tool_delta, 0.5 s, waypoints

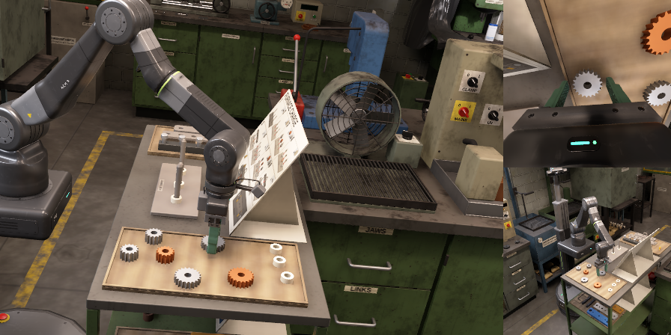R 5 708 1151, 0 100 0, -5 0 -100, 72. Base. Camera 737, 5 41 91, 99 -13 0

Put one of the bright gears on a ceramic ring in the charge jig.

R500500500500500500473 B500500500
